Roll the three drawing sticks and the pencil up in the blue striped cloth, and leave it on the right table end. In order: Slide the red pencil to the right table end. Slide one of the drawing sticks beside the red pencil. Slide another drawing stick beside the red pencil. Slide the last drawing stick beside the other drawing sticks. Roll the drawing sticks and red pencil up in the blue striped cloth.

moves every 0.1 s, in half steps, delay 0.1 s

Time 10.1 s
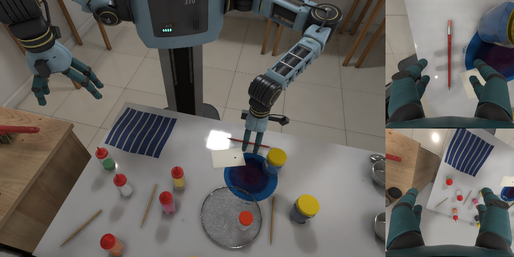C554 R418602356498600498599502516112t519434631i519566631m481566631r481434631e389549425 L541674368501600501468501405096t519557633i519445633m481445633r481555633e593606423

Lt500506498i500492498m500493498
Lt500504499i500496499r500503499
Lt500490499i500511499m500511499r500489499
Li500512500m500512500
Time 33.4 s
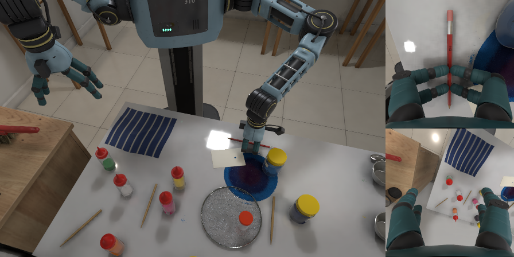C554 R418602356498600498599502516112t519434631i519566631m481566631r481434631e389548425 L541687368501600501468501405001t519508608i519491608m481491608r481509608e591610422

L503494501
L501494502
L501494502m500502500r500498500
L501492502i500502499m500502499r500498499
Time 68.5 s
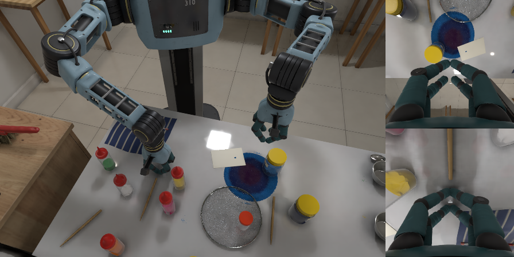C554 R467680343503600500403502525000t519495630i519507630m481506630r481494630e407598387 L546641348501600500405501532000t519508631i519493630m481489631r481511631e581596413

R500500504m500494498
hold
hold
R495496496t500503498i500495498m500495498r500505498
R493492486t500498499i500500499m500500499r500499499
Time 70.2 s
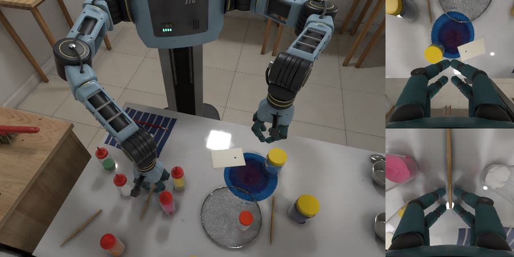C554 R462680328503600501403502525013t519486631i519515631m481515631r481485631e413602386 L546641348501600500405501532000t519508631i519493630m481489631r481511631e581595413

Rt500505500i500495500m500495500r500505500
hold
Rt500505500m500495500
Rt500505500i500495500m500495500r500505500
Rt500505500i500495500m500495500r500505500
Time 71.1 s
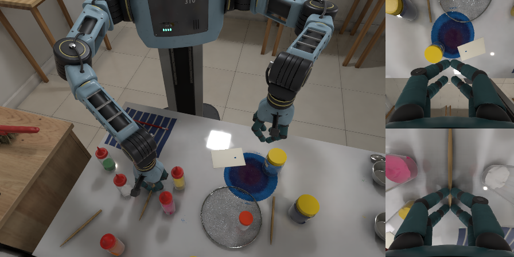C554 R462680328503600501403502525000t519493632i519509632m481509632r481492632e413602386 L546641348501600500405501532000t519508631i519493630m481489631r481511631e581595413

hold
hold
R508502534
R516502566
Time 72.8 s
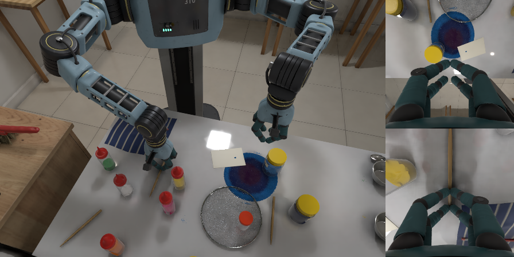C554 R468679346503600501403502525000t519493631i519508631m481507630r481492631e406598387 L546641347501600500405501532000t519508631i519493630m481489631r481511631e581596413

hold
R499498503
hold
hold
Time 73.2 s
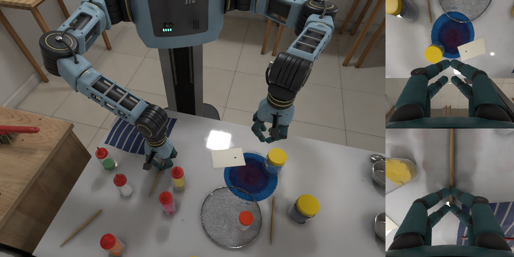C554 R468679346503600501403502525000t519493631i519508631m481507630r481493630e406598387 L546641347501600500405501532000t519508631i519493630m481489631r481511631e581595413

R495498498m500499500r500501500
R490500494t500497500i500502500m500502500r500498500
R490504494t500494500i500505500m500506501r500494501
R495508498t500493500i500506500m500507500r500494500
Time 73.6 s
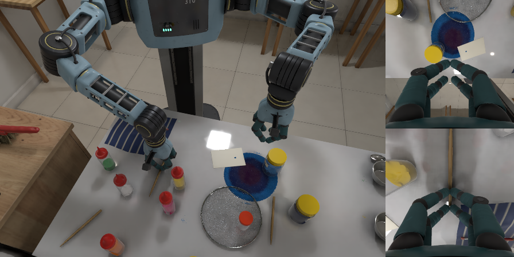C554 R467679345503600501403502525000t519492631i519508631m481508631r481492631e406598387 L546641348501600500405501532000t519508631i519493630m481489631r481511631e581595413

R496508502
R498506501m500503500r500497500
R498504501
hold
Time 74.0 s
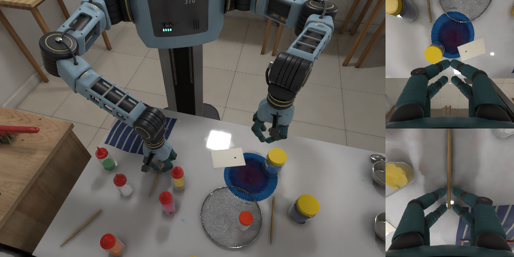C554 R467680345503600501403502525012t519486631i519513631m481514631r481486631e406598387 L546641347501600500405501532000t519508631i519493630m481489631r481511631e581595413

hold
hold
Ri500501500
R499500503
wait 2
Rt500504500i500496500m500496500r500504500
hold
R499500503t500505500i500496500m500496500r500504500
Rt500505500i500496500m500496500r500504500
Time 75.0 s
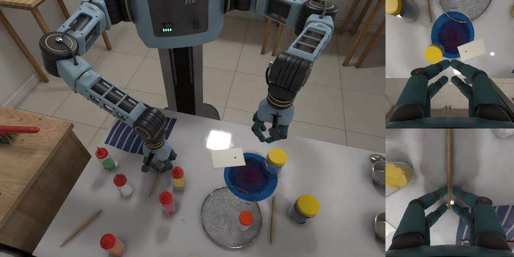C554 R467680345503600501403502525007t519488631i519512631m481512631r481488631e406598387 L546641348501600500405501532000t519508631i519493630m481489631r481511631e581596413

Ri500496500m500496500r500504500
Rt500505500i500496500m500496500r500504500
Rt500501500i500499500m500499500r500501500
Rt500501499i500498499m500498499r500502499
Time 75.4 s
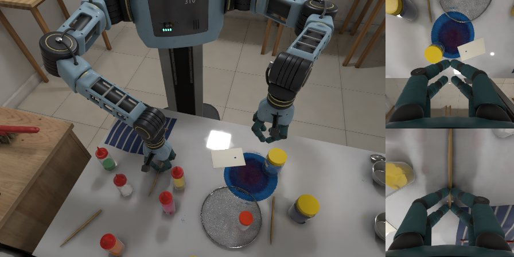C554 R467680345503600501403502525001t519492632i519509632m481509631r481491631e406598387 L546641348501600500405501532000t519508631i519493630m481489631r481511631e581595413

hold
hold
R506502512500506500500
R515502521500514500500
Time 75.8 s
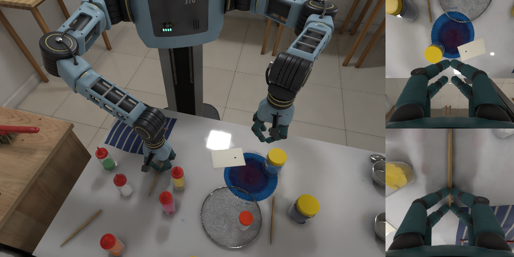C554 R467680345503600501403502525001t519492631i519509631m481509631r481491631e406598387 L546641348501600500405501532000t519508631i519493630m481489631r481511631e581596413

R528500537500524500500
R538498548500532500500e521488496
R546498551500538500500
R549500547500540500500
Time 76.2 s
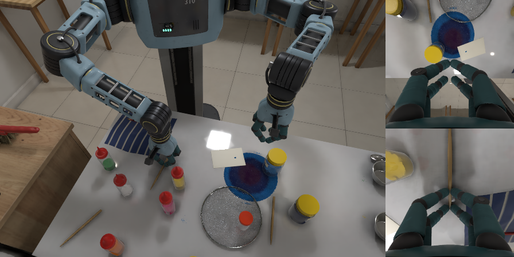C554 R471680351503600500408502539001t519492631i519509631m481509631r481492631e407597387 L546641347501600500405501532000t519508631i519493630m481489631r481511631e581596413

R548500541500542500500
R549502538502542499500
R550502535502542499500
R550500533502542499500
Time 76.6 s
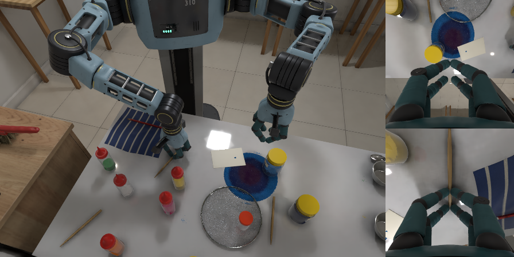C554 R479680357502600499420502560000t519492631i519509631m481509631r481492631e412596386 L546641348501600500405501532000t519508631i519493630m481489631r481511631e581596413

R548500527500542500500
R545498522500542500500
R543500518500542500500
R543500514499542498500
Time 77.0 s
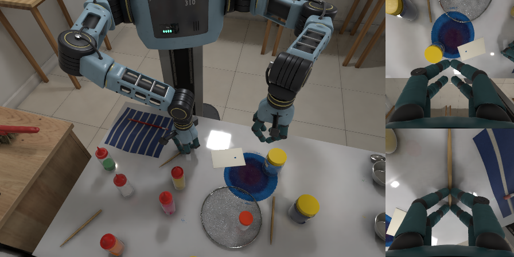C554 R487680361502600499437502578000t519492631i519509631m481509631r481492631e418596385 L547641348501600500405501532000t519508631i519493630m481489631r481511631e581596413

R543500514499544498500
R543500514499544498500
R539500514500542500500
R533500512500542500500
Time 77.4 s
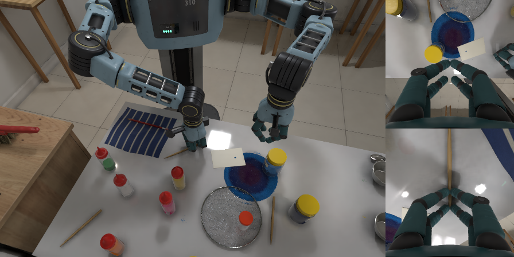C554 R494680363502600499459502591000t519492631i519509631m481509631r481492631e425597385 L546641348501600500405501532000t519508631i519493630m481489631r481511631e581596413

R525500510500542500500
R518500509499542498500
R514500506499542498500
R513500507500542500500
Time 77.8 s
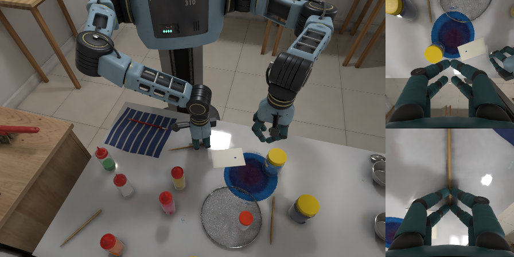C554 R498680364502600498482502598000t519492631i519509631m481509631r481492631e429597385 L547641348501600500405501532000t519508631i519493630m481489631r481511631e581596413

R513500507500542500500
R513500507500544500500
R512500505500544500500
R512500505500542500500
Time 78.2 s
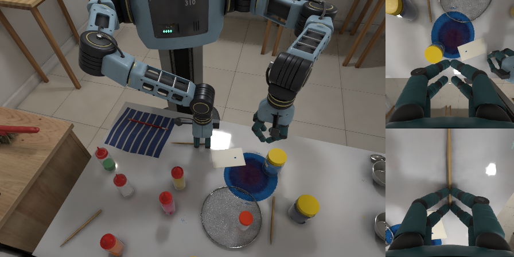C554 R500680365501600498507502600000t519492631i519509631m481509631r481492631e431597385 L547641348501600500405501532000t519508631i519493630m481489631r481511631e581596413

R510500506500534500500
R506500504499528498500
R504500503
hold
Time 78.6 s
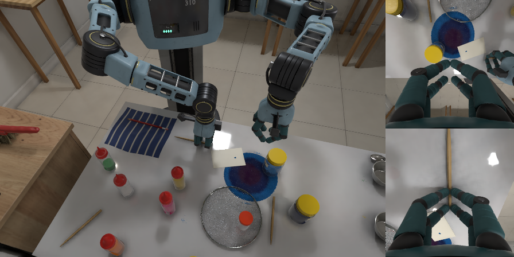C554 R501680366501600498527502596000t519492631i519509631m481509631r481492631e433597386 L547641348501600500405501532000t519508631i519493630m481489631r481511631e581596413

R499500503500502500500
hold
R498500501
hold
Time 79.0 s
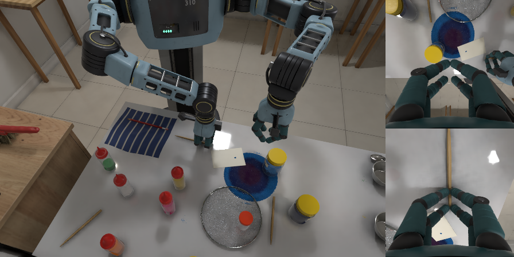C554 R501680366501600498528502596000t519492631i519509631m481509631r481492631e433597386 L547641348501600500405501532000t519508631i519493630m481489631r481511631e581596413

R496500502
R491500505
R485500506
R479500506
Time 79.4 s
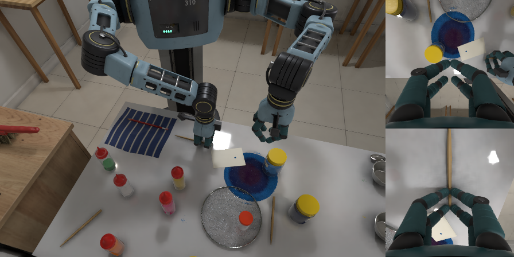C554 R501680366501600498528502596000t519492631i519509631m481509631r481492631e433597386 L547641348501600500405501532000t519508631i519493630m481489631r481511631e581596413

R473500509
R471500510
R470500511
R470500511m500498499
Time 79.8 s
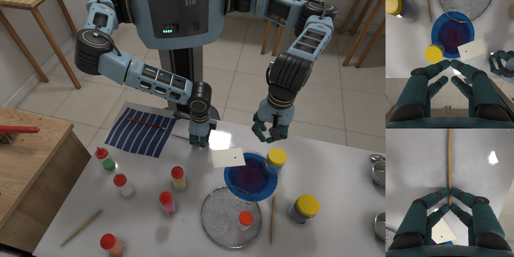C554 R497680367501600497528502596000t519492631i519509631m481508631r481492631e429596385 L547641348501600500405501532000t519508631i519493630m481489631r481511631e581596413

R469500509
R469502509
R469502509
R469500509
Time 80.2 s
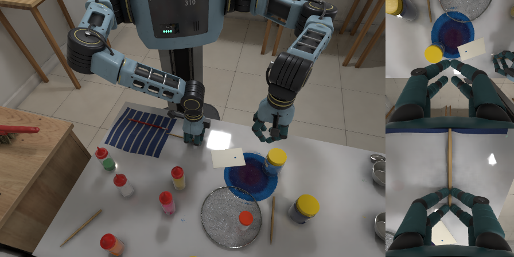C554 R491680369501600497528502596000t519492631i519509631m481508630r481492631e424594385 L547641348501600500405501532000t519508631i519493630m481489631r481511631e581596413

R471500508
R471500508e480490501
R473500509
R477500507
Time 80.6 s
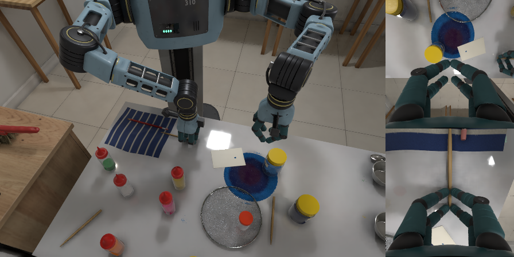C554 R487680370501600497528502596000t519492631i519509631m481508630r481492631e420593385 L547641347501600500405501532000t519508631i519493630m481489631r481511631e581596413

R483500506
hold
R495500503
hold
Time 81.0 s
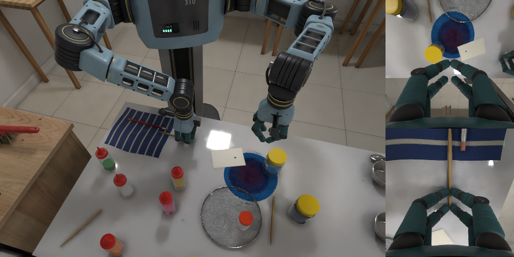C554 R485680371501600497528502596000t519492631i519509631m481508630r481492631e418592386 L547641348501600500405501532000t519508631i519493630m481489631r481511631e581596413

Rm500499500
hold
Ri500498499
R493500504
R487500505
R476500510
